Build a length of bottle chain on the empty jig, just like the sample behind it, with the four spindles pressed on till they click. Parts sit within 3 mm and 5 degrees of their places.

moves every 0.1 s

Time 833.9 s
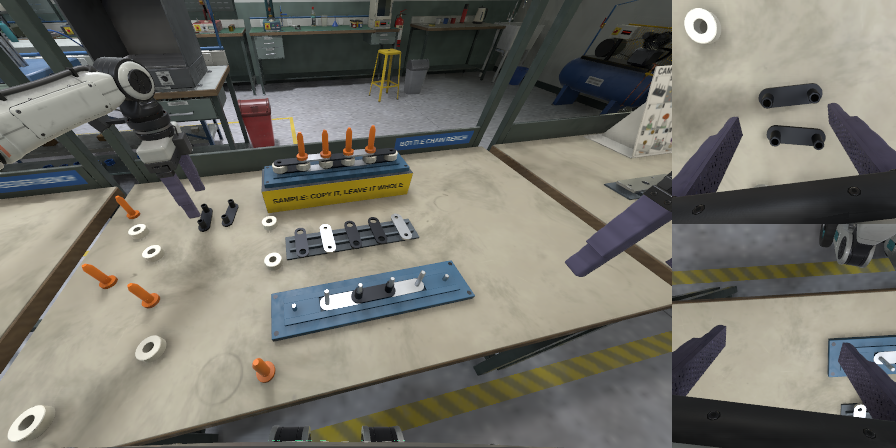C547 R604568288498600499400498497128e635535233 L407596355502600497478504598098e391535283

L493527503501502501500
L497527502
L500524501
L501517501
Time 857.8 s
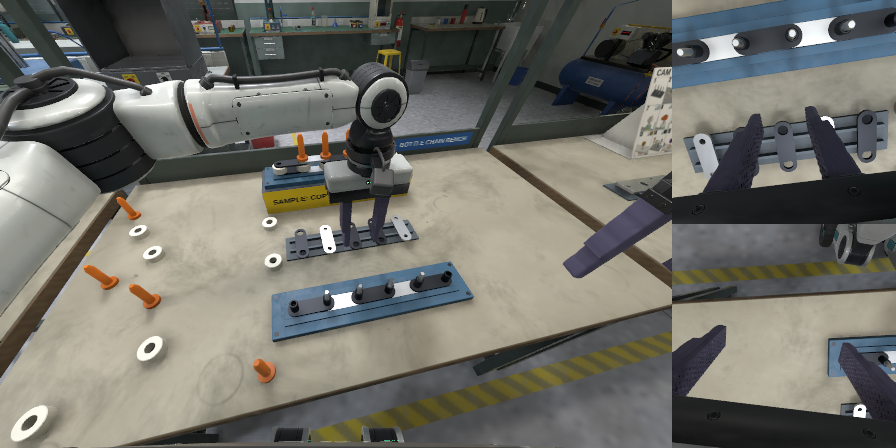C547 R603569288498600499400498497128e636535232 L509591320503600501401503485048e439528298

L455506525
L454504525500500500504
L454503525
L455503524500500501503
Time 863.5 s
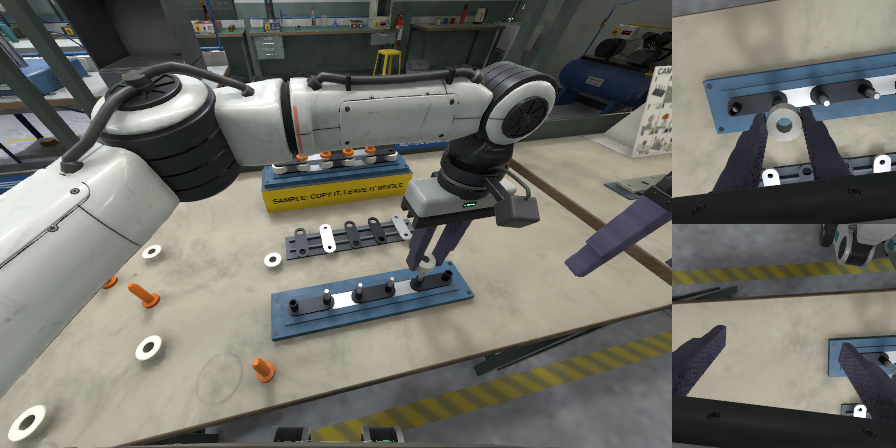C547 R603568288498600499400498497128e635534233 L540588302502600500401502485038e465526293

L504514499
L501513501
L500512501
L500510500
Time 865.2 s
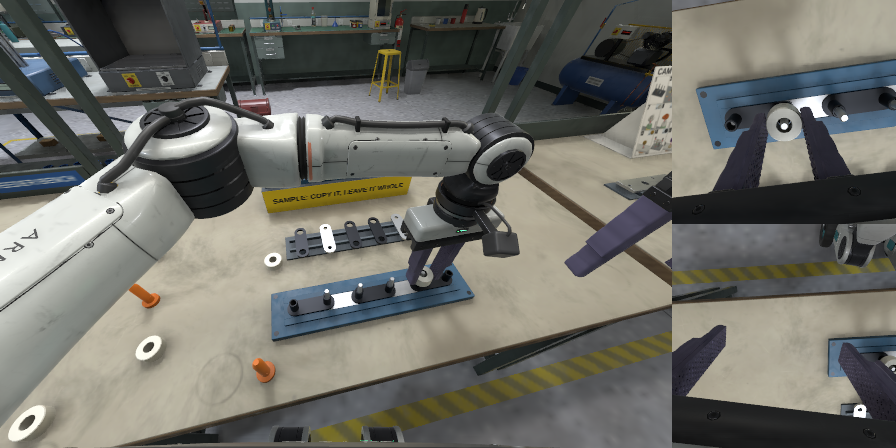C547 R604568288498600499400498497128e635534233 L542599301503600501401503485038e467531293

L500504500
L499505500
hold
hold
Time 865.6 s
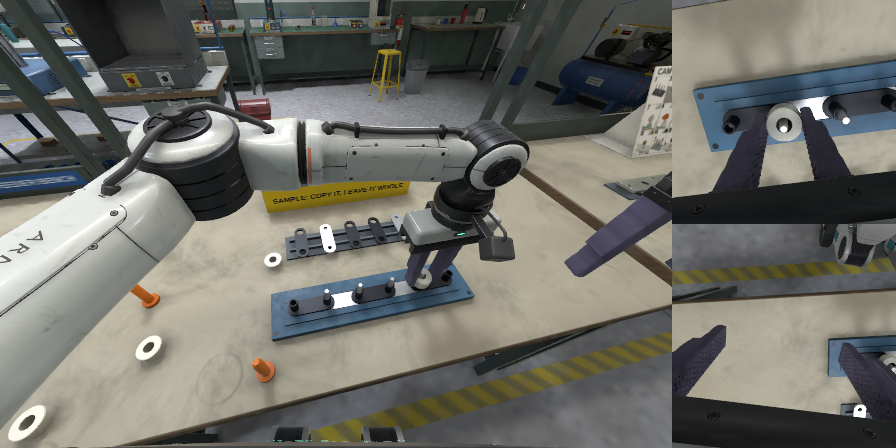C547 R603568288498600499400498497128e635534233 L541601301503600501401503485038e466532293

hold
L501502499
L501504499
L501505500
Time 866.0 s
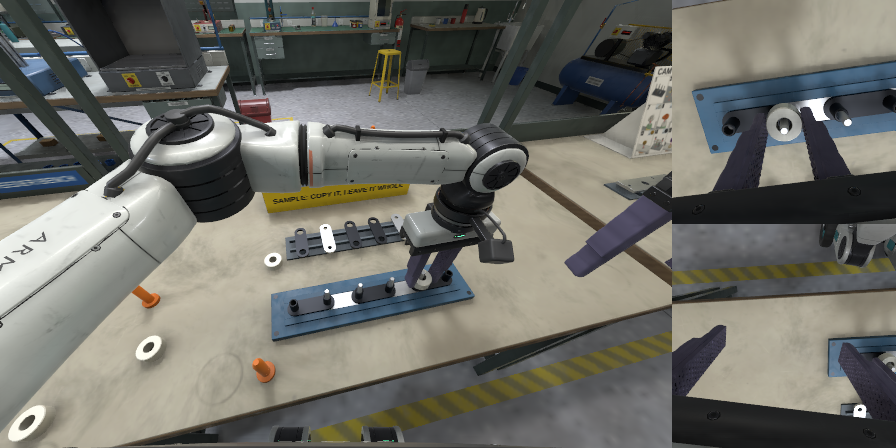C547 R603568288498600499400498497128e635534233 L542602301503600501401503485038e467533293

L500506500
L500506500
L500506500
L500505500
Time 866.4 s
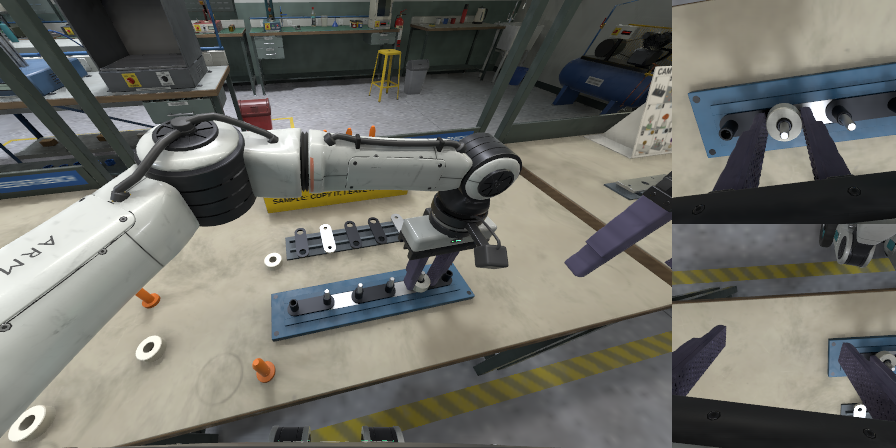C547 R603568288498600499400498497128e635534233 L542605301503600501401503485038e467534293

L501504500
hold
hold
L500501500500500500514
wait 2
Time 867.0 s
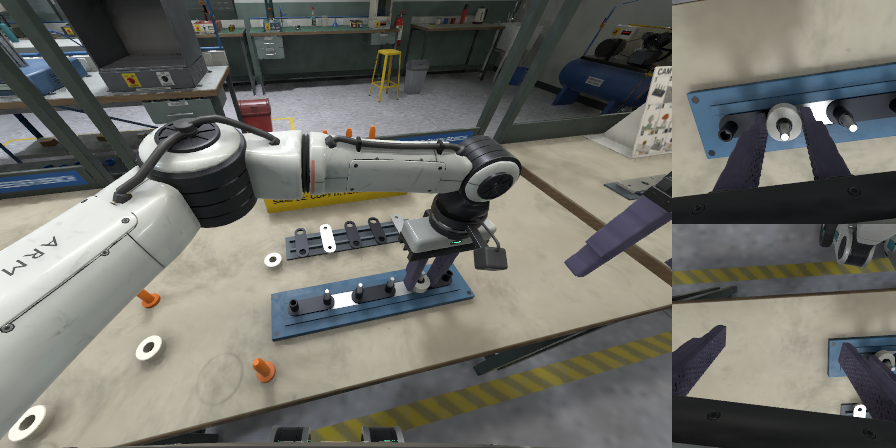C547 R604568288498600499400498497128e636534233 L542605301503600501401503485038e467535293

hold
hold
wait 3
L500496500
L500491500
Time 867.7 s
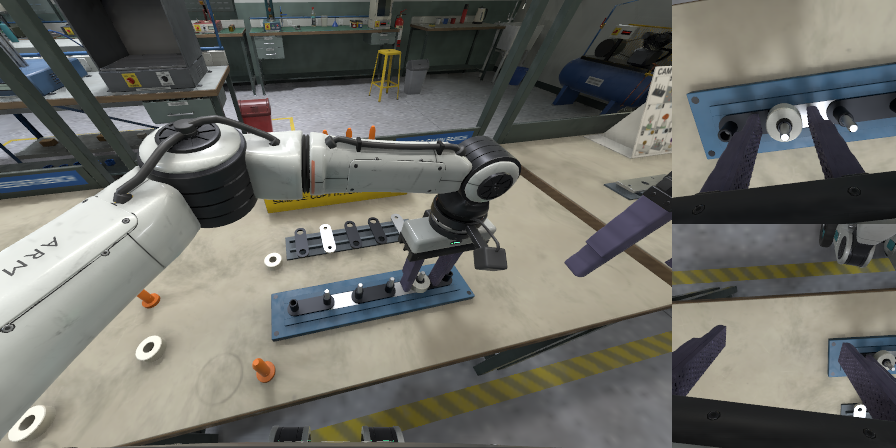C547 R604568288498600499400498497128e635534233 L542605301503600501401503485052e467535293

L500484501
L500478501
L498472501
L493470501
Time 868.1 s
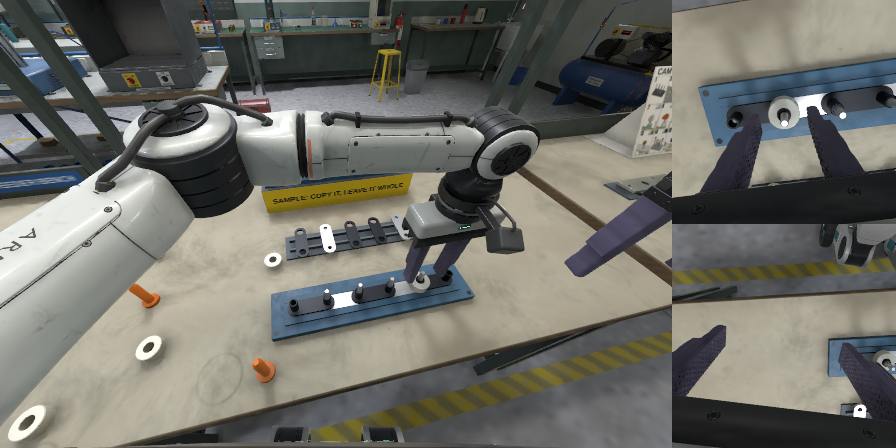C547 R603568288498600499400498497128e635534233 L542595301503600501401503485052e466530293

L483476502
L474484504500500500504
L463492505
L454497506
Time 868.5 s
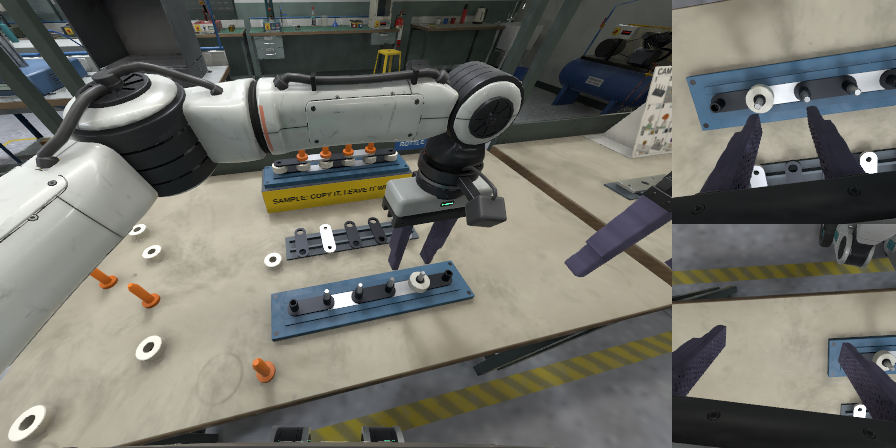C547 R603568288498600499400498497128e635534233 L530588303503600501401503485052e455527296

L451500506
L451500506
L452501506e455499500
L452501506e456499497
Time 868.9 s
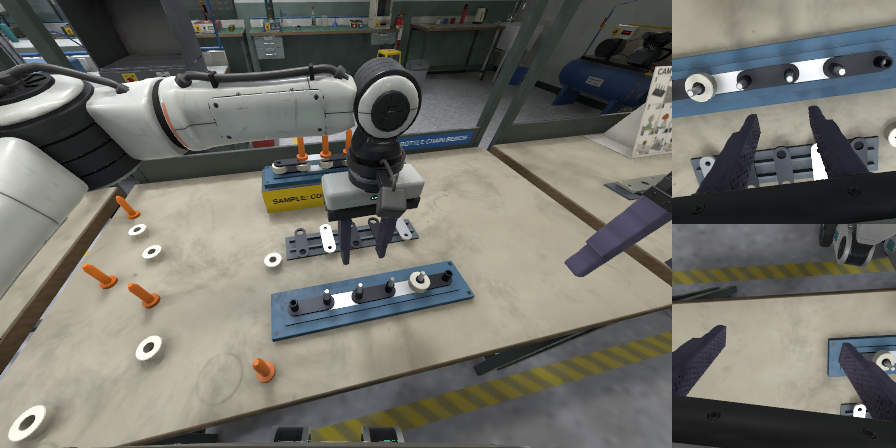C547 R603568288498600499400498497128e636534233 L509588306504600502401504485056e433527298

L451501506e456501494
L451501506e456502491
L451500507
L451500508
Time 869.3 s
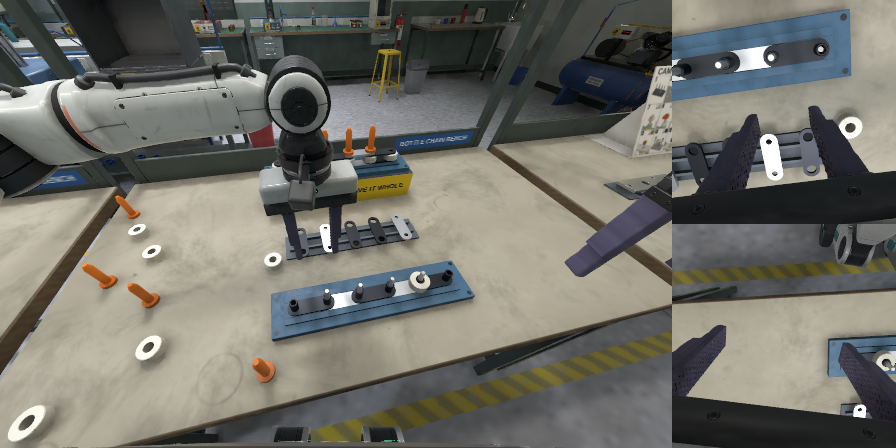C547 R603568288498600499400498497128e635534233 L487587309504600501401504485056e413528294

L452501507
L452502506
L452502507
L451503509500500501504e466502478
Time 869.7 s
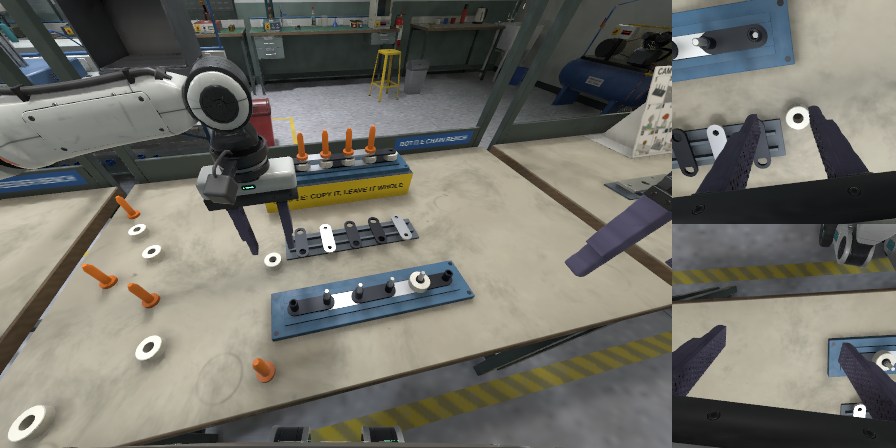C547 R604568288498600499400498497128e636534233 L466588312504600501401504485056e396530285

L450503509e468501476
L450502507
L449502506500500501497
L449501507
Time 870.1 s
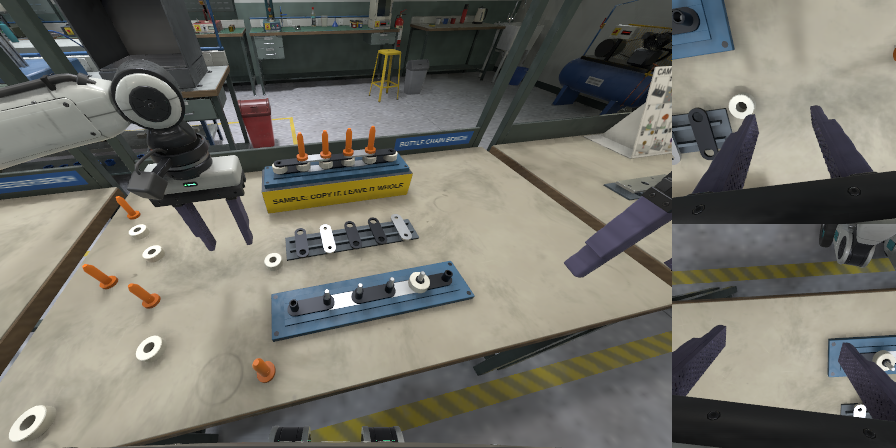C547 R604568288498600499400498497128e636535233 L444589315503600501401503485060e382532274

L451501507
L452501508
L452501508e485500479
L451500508
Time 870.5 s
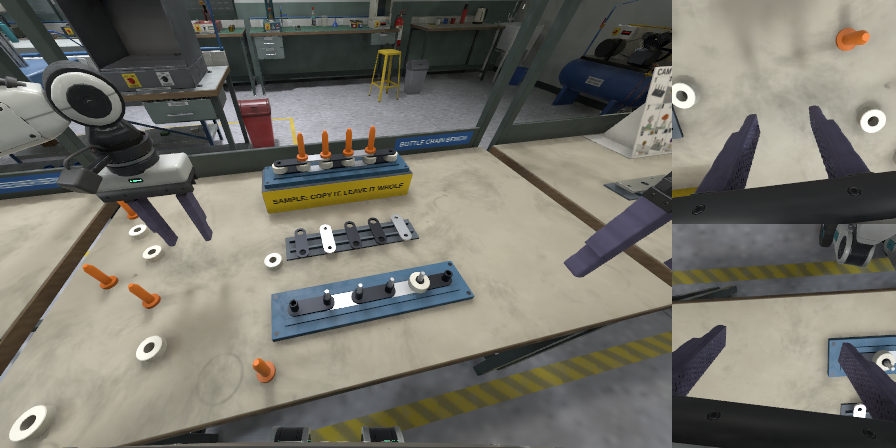C547 R603569288498600499400498497128e636535232 L422590318503600501401503485057e373534263

L450500507
L449502506
L451502505500500500505
L456503505500500500503
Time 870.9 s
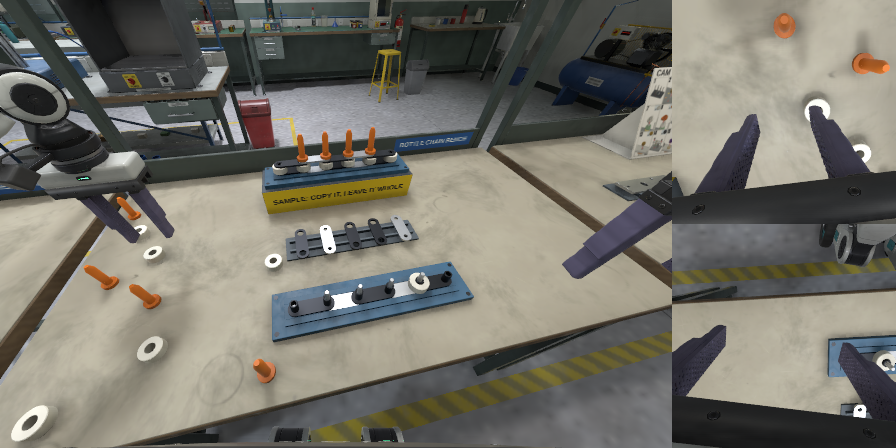C547 R604569288498600499400498497128e636535232 L400591321504600501401504485057e369536255

L465508505
L475514504
L487519503
L496523502
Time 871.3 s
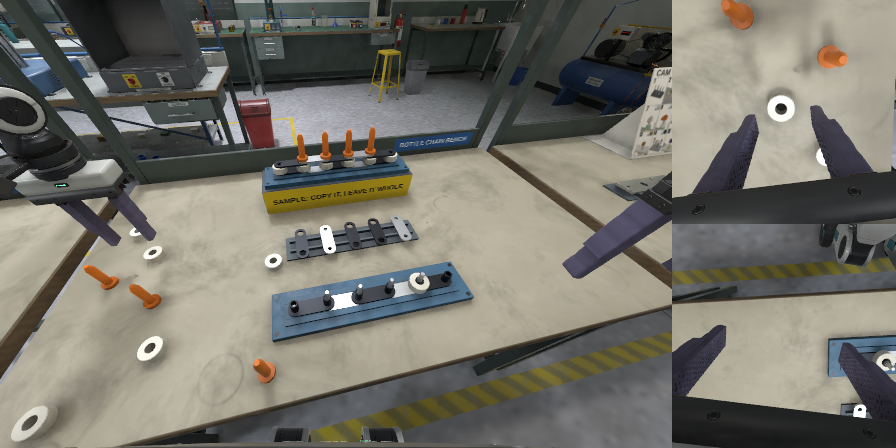C547 R604569288498600499400498497128e636535232 L389597323504600501401504485060e368538253

L500525501
L502526501
L502524501e500503502
L501520502e501501502
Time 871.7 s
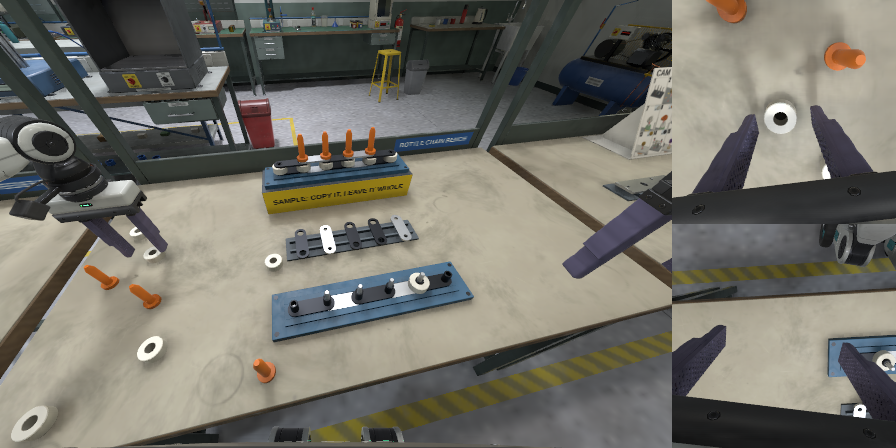C547 R604569288498600499400498497128e636535232 L389608323503600501401503485060e368540253

L500514501
L500509499
L500504500
hold
